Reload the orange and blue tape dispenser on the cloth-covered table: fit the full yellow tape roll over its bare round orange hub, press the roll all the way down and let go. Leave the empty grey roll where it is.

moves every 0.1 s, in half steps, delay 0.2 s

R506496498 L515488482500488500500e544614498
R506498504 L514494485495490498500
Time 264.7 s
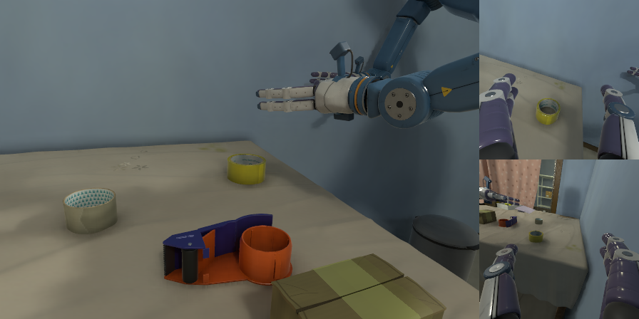C518 R578522510416507446445483582126t500425646i512574647m488574647e663443542 L529517405443511582579481558126t500575645i512426647m488426647e610479299

L523498492489500491500e523588507
L515508495480502486500e521598518
R505502502 L506518498476498481500
L490532497468490479500
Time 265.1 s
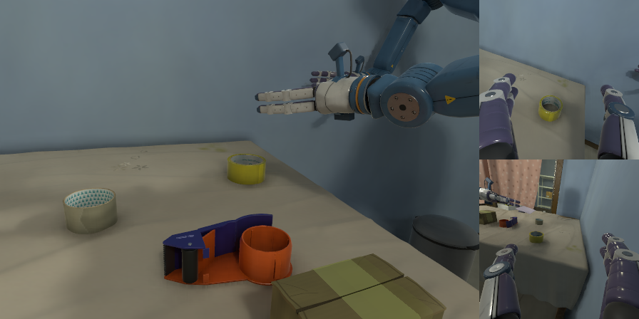C518 R578522510416508446446482582126t500425646i512574647m488574647e663442541 L528519406442517580577481561126t500575645i512426647m488426647e614487298

Re461510484 L498532507468492479500e523622555
Re465512485 L496544514466494480500e526606552
Re475520488 L476550523461492478500e529618560
Re476516487 L462544536455492473500e533624571
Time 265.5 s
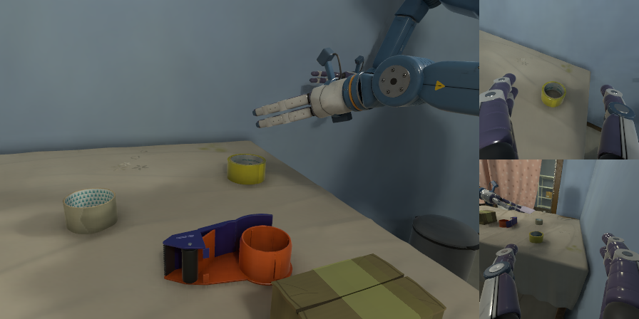C518 R578522510416508446446483582126t500425646i512574647m488574647e661441541 L528528407443536574574483566126t500575645i512426647m488426647e618504303

Re476516487 L452544550450494466500
Re476516487 L443542562443494458500
Re476516487 L434538572437492452500
Re475516488 L424528579432492445500
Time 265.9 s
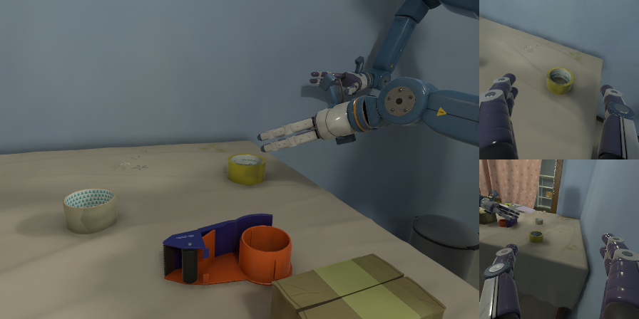C518 R578522510416508446446483582126t500425646i512574647m488574647e661442541 L530540407437543565568490573126t500575645i512426647m488426647e625520310

Re475516488 L418530588428490438500
Re475518488 L414522595430488431500
Re474516486 L408504595430490425500
Re474518486 L407510598429488423500
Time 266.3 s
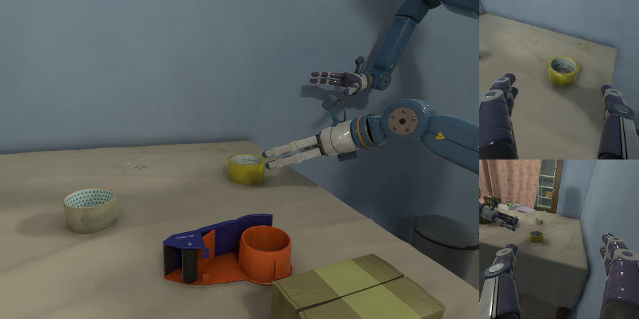C518 R578522511416508446446483582126t500425646i512574647m488574647e661442541 L531548410431546556563499578126t500575645i512426647m488426647e635537325

Re474516486
Re474516486
R505498502e474516486
Re474516486
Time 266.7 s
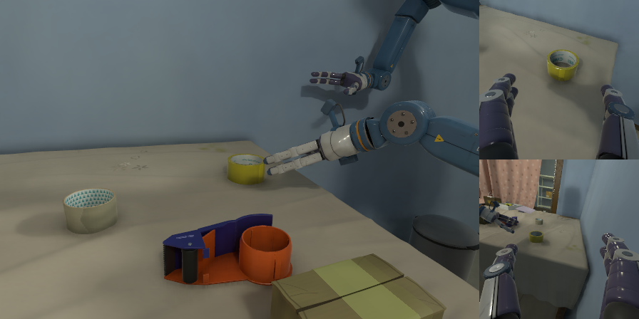C518 R578522510416508446446483582126t500425646i512574647m488574647e661442541 L532552409434550556564497577126t500575645i512426647m488426647e636537325

Re474516486
Re474516486
R506496498500500500500 L505496496500500500500
hold
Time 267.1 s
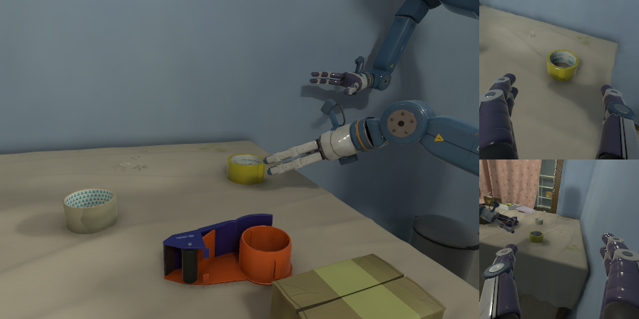C518 R578522510416508446446483582126t500425646i512574647m488574647e661442541 L532551409434550556564497577126t500575645i512426647m488426647e635537325

hold
R504498501
hold
hold
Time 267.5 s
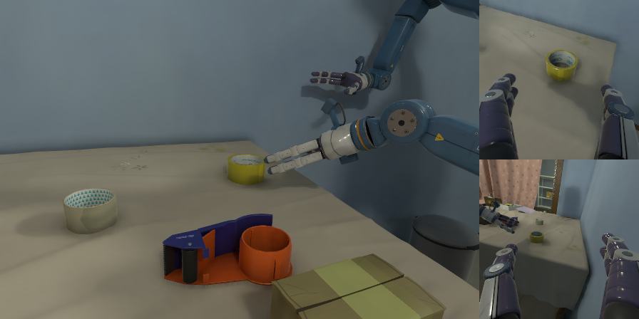C518 R578522510416507446445483582126t500425646i512574647m488574647e661441541 L533551410434550556564497577126t500575645i512426647m488426647e635537325

L502498493
L503500490
L504502486500500500500
L504504480497502499500
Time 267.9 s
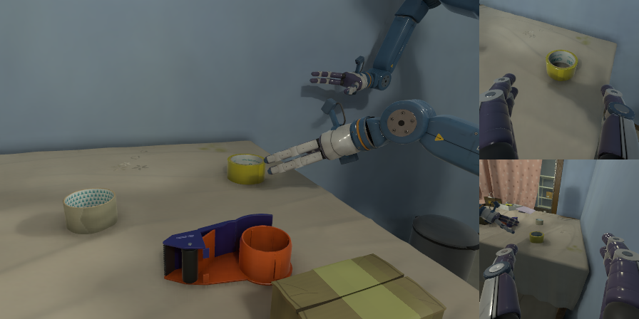C518 R578522510416507446445483582126t500425646i512574647m488574647e660441541 L533551410434550556564497577126t500575645i512426647m488426647e635537325

L504504473497504499500
L506504468497504497500
L508506461497504497500
L508506455496504495500
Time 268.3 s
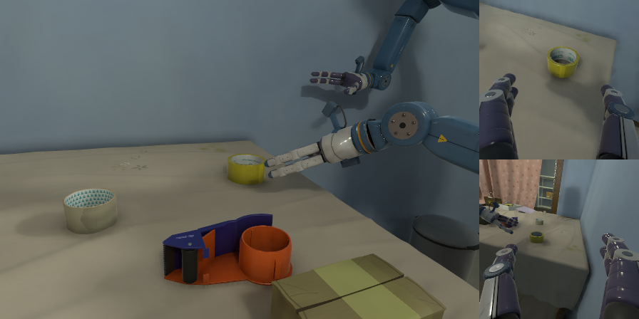C518 R578522510416507446445483582126t500425646i512574647m488574647e660441541 L533553407436552558566497575126t500575645i512426647m488426647e634534321

L506506451495504493500
L508504449495504493500
L509502446495504493500
L509496442495504491500
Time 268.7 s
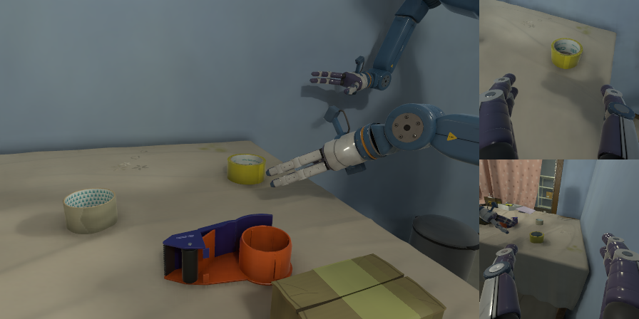C518 R578522510416507446445483582126t500425646i512574647m488574647e660441541 L534555400441556559569496573126t500575645i512426647m488426647e630522310

L511490439494504489500
L513486440494504487500
L528500440493502479500
L538520434495496466500e413342517
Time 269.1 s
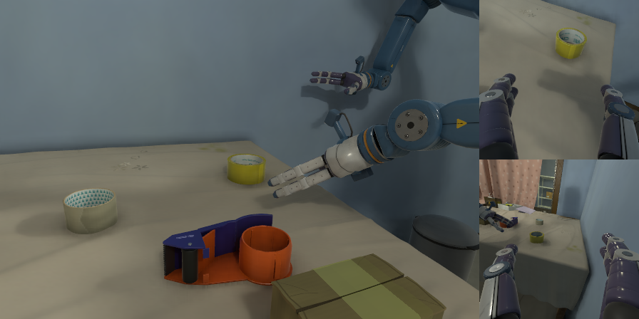C518 R578522510416507446445483582126t500425646i512574647m488574647e660441541 L535555391449562560572492569126t500575645i512426647m488426647e622499299

L504466475497506484500e386320561
L480412509491516511500e413360555
L490436495485506501500
L489452474477510506500
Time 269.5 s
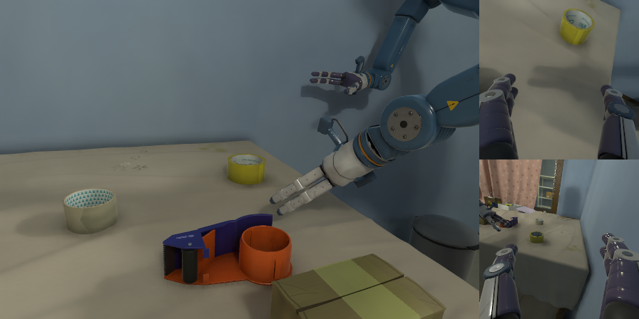C518 R578522510416507446445483582126t500425646i512574647m488574647e660441541 L534555386459570559573486567126t500575645i512426647m488426647e608473300

L466426469479512518500
L463398483489502517500
L523492469502472468500
L543532483508470461500
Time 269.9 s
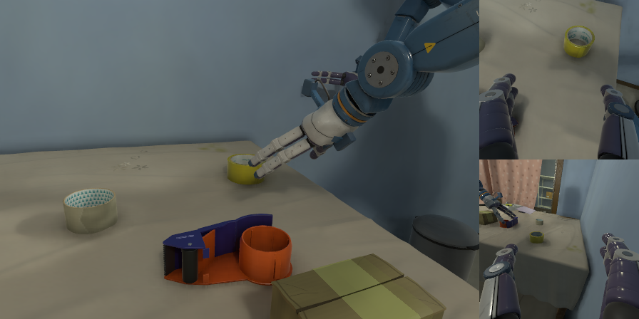C518 R578522510416507446445483582126t500425646i512574647m488574647e660441541 L525542385457574552578501563126t500575645i512426647m488426647e604463302

L526522508503480478500
L505486539496494495500
L506486549493496498500
L508490554494496500500
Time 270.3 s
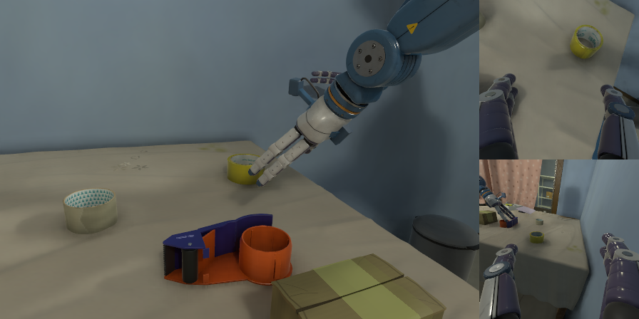C518 R578522510416508446445483582126t500425646i512574647m488574647e660441541 L524545386462579548566487574126t500575645i512426647m488426647e598451310

L509496556493494505500
L509502556494492506500
L509506558494494508500
L511506557496496508500
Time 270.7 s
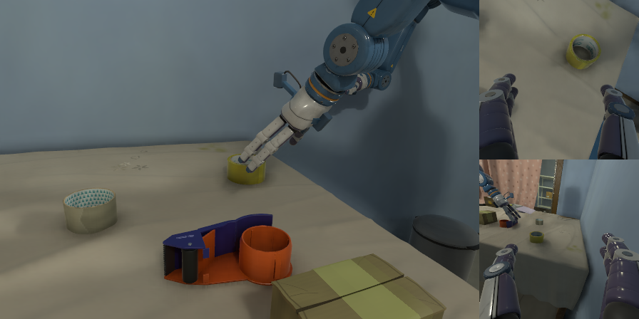C518 R578522510416507446446483582126t500425646i512574647m488574647e660441541 L520544397461582543564490576126t500575645i512426647m488426647e585434335

R505498502 L513506555498496505500
L513508550498496505500
L512510547498498507500
L512510542
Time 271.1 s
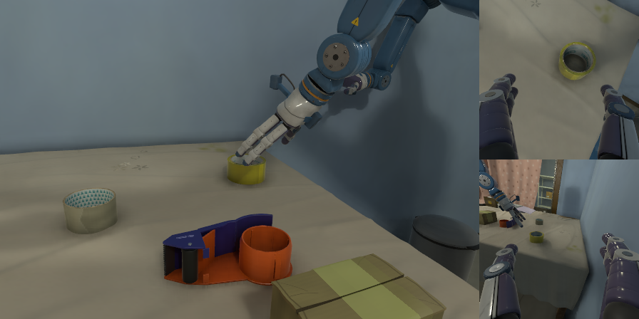C518 R578522510416508446446483582126t500425646i512574647m488574647e660441541 L518546410457582539562495579126t500575645i512426647m488426647e580428359

L512508536499500504500
L512506528
L509506520501500504500
L508504512
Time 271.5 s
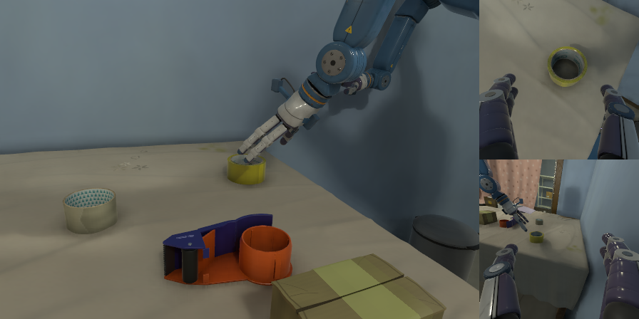C518 R578522510416508446445483582126t500425646i512574647m488574647e660441541 L519548419454581537561498579126t500575645i512426647m488426647e579428375

L506500506
L506498500
hold
hold
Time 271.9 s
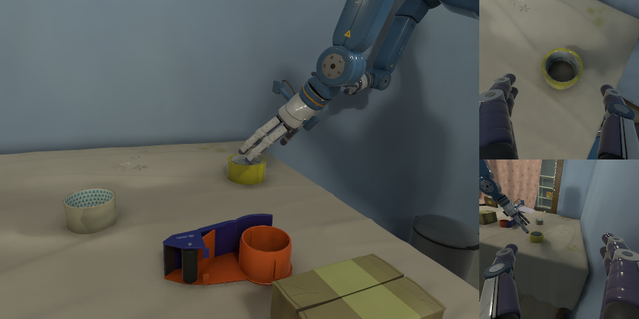C518 R578522510416507446445483582126t500425646i512574647m488574647e660441541 L520549422453580537561499579126t500575645i512426647m488426647e580429381

hold
hold
hold
L508496497
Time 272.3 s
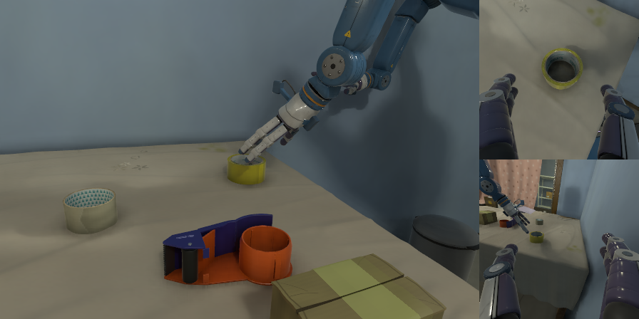C518 R578522510416507446445483582126t500425646i512574647m488574647e660441541 L520549422453580538561499579126t500575645i512426647m488426647e580429381

hold
hold
hold
Re474516486 L498512505t500495500i500505500m500505500e490542527
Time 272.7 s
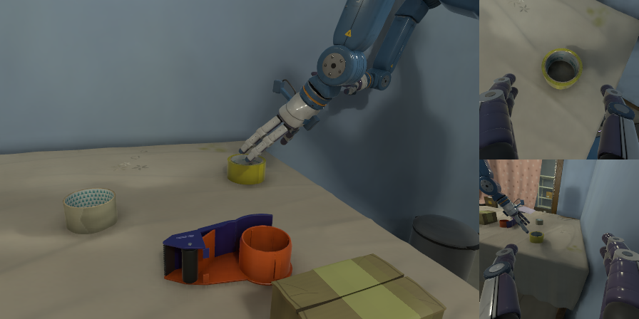C518 R578522510416507446445483582126t500425646i512574647m488574647e660441541 L520549422453580538561499579126t500575645i512426647m488426647e580429381

L486526515
L479538526t500495500i500505500m500505500
L475540532t500496500i500504500m500504500
L477544531
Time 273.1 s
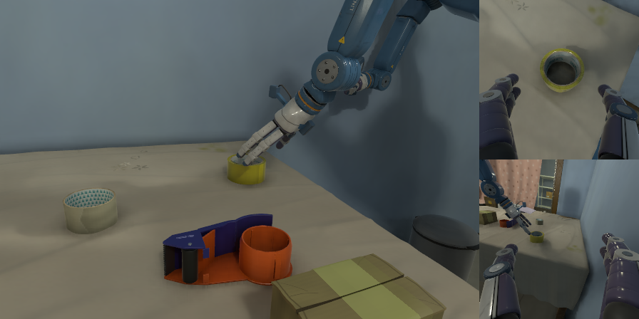C518 R578522510416507446445483582126t500425646i512574647m488574647e662442541 L517552424453580538561499579123t500570646i512431647m488431647e579432383

L479540526t500494502i500505501m500505501
L484532520t500499500i500501500m500501500
L489524517t500493501i500506501m500506501
L499512509t500501499i500499499m500499499
